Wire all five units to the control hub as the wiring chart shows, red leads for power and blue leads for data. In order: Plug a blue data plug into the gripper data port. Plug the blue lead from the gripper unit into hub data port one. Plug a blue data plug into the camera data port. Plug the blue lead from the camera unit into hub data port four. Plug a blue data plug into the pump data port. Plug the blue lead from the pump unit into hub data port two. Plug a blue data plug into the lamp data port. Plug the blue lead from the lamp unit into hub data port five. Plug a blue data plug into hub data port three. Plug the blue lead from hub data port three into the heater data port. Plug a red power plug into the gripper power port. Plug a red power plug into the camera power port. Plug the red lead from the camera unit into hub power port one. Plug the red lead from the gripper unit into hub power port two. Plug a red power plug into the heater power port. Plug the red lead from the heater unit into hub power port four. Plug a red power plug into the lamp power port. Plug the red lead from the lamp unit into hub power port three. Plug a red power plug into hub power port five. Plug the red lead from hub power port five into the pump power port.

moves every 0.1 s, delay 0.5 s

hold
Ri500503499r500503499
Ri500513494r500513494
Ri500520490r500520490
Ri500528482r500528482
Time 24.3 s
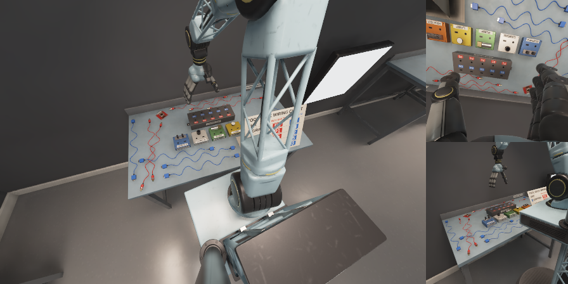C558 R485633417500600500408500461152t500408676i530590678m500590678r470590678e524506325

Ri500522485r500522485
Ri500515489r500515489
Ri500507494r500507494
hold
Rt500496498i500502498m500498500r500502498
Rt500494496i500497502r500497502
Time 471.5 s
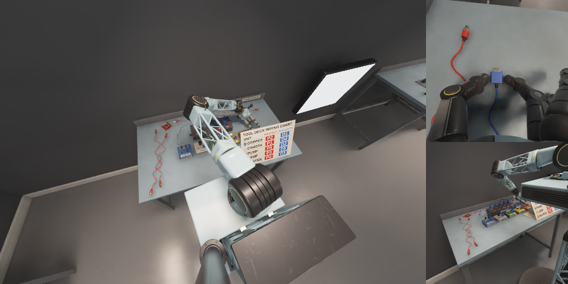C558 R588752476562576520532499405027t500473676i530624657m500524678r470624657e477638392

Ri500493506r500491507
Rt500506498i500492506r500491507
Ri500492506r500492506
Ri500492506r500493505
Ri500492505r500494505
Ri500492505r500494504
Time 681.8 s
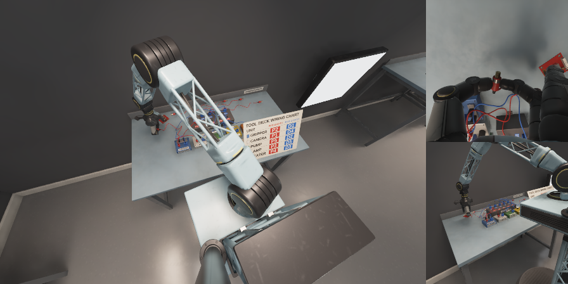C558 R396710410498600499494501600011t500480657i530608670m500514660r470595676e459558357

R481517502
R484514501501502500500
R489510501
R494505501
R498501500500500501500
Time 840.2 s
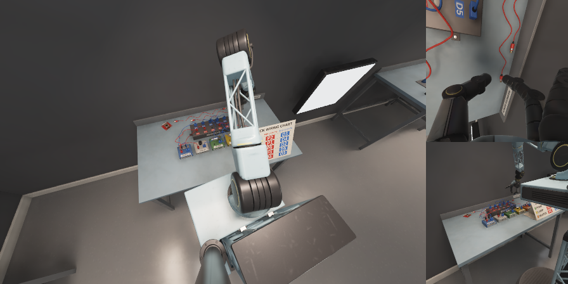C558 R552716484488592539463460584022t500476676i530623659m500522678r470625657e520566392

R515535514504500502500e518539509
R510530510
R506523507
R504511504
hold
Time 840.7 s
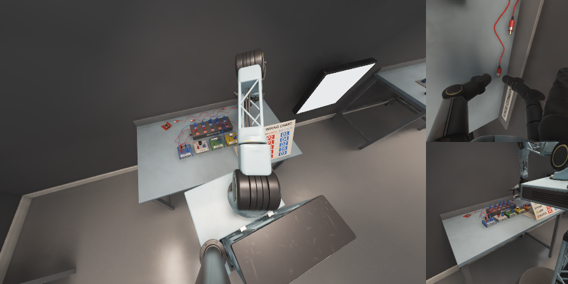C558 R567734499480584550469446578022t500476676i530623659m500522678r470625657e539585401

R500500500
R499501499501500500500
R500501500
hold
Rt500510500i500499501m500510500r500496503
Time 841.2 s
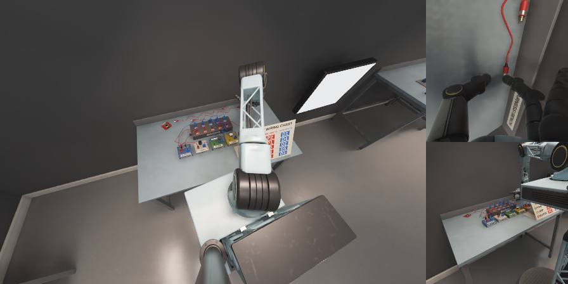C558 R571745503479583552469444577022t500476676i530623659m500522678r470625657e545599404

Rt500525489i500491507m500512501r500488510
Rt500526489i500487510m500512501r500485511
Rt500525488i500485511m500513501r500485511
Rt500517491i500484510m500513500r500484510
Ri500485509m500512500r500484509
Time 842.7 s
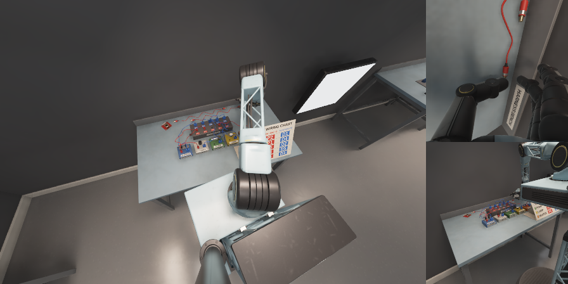C558 R571745503479582553469443576020t500511661i530592678m500554678r470590679e546599404

R499505502i500495500r500495501
R499507503500501500500i500495500r500495500
R499508503i500494501r500495500
R498508504i500493501r500495500
R499507504i500494500r500494500
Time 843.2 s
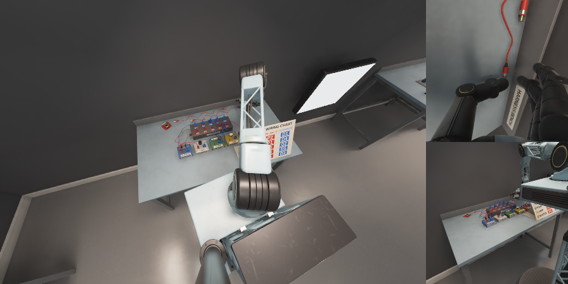C558 R571745503479582553469443576020t500511661i530583680m500554678r470582680e546599404

R499507503i500495500r500494500
R499506502i500495500r500494500
R499504501i500495500r500494500
R500501501i500495499r500494499
Ri500495499r500495499
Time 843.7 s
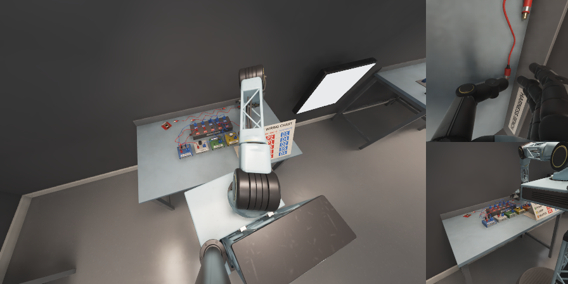C558 R571749505479582553470443577021t500511661i530574681m500554678r470574681e546603405

Ri500495499r500495499
R500500500i500494499r500494499
Ri500494499r500494499
R499501501i500494499r500494499
R499501503i500495499r500496499
R498502505i500496499
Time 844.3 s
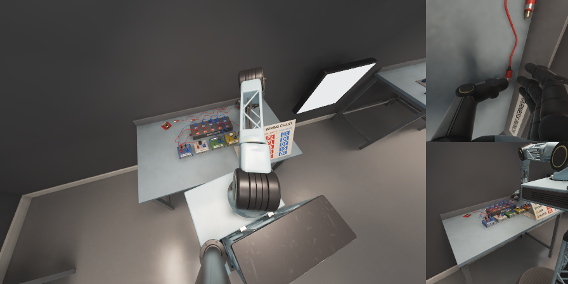C558 R570751506479582553470443577021t500511661i530564680m500554678r470563680e546606405

R498503506
R497504506
R497505507
R498505507
R499506504
R499505502
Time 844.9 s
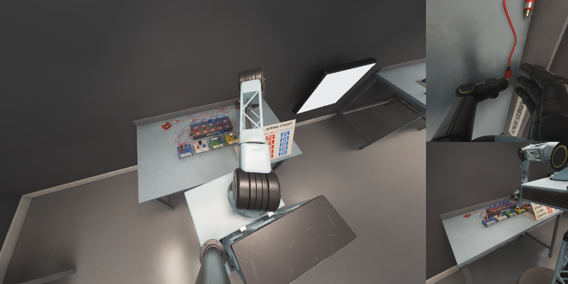C558 R570752507479582553470443577021t500511661i530556678m500554678r470555678e546607405

R499504501
hold
hold
hold
hold
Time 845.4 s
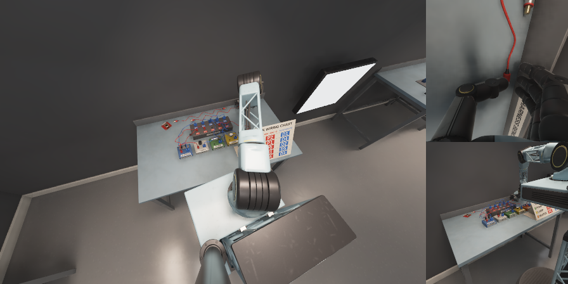C558 R569755510479582553470443577021t500511661i530555678m500554678r470555678e546612406

hold
R500500500
R500501500
R500502500
hold
R500500500t500498502
Rt500496505
Rt500494507
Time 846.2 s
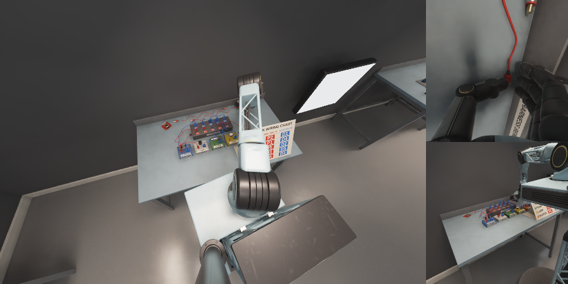C558 R569756511479582553470443577021t500511661i530555678m500554678r470555678e546613406

Rt500494507
Rt500493506
hold
Rt500494503
Rt500494502
R500502500t500494500
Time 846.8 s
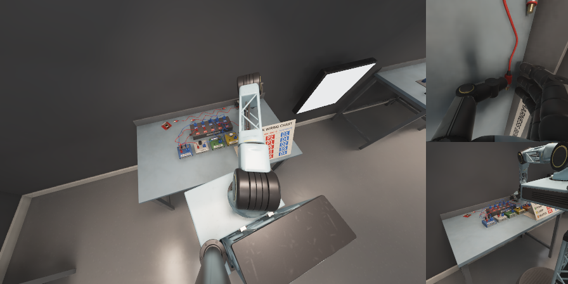C558 R569756511480582553470443577022t500509664i530555678m500554678r470555678e546613406

Rt500495499
Rt500497499
Rt500499499
Rt500502500
Rt500503501
R500500500
R499499500t500502500
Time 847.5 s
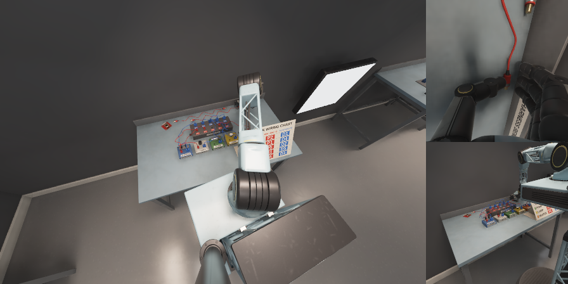C558 R569756511479582553470443577025t500506664i530555678m500554678r470555678e546613406

R499498501t500501500
hold
R500499502
hold
R500500501
hold
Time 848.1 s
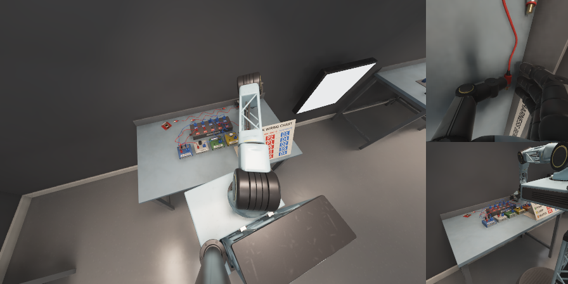C558 R568756511479582553470443577023t500509663i530555678m500554678r470555678e546613406

hold
hold
R500500500499500500500
R500500500498500499500
R499501499498500499500
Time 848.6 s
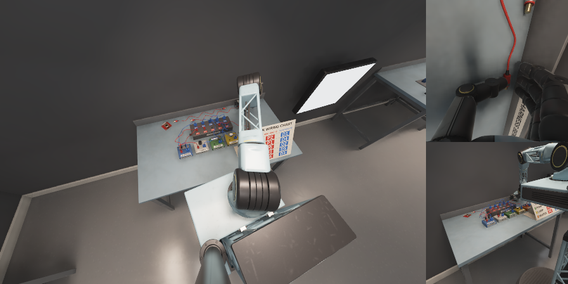C558 R568756511479582553470443577022t500509663i530555678m500554678r470555678e546613406

R499501499498500499500
hold
hold
R500500500
hold
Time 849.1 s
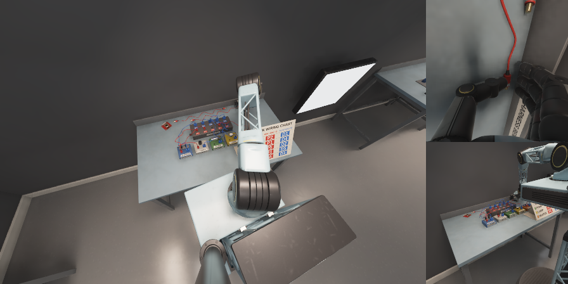C558 R568756511480583551470445578022t500509663i530555678m500554678r470555678e545613406

Rm500488500
Rm500488501
Rm500488501
Rm500489501
Rm500489500
Rm500488500
Rm500488500
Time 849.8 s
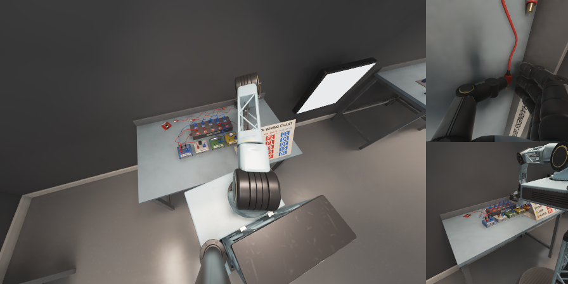C558 R568756511480584550469446579021t500509663i530555678m500553678r470555678e544614406

hold
hold
hold
R500501499
R500500499m500490498
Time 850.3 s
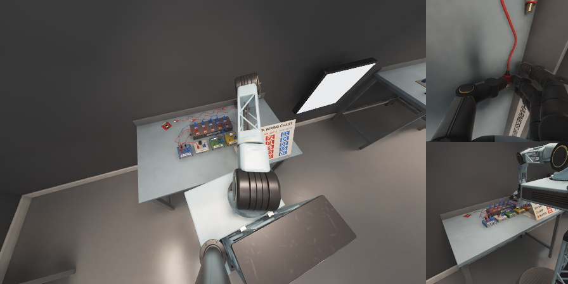C558 R568756511480584550469446578007t500509664i530555678m500539680r470555678e544614406

R500499499
R500499499
R500498499
R501497499
hold
hold
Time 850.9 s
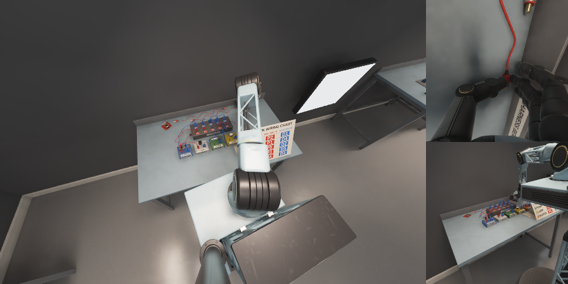C558 R568755511480584550469446578005t500508664i530555678m500536681r470555678e544613406

hold
R502499497
R504499493500498500500
R507499489500497500500
R510499487500496500500
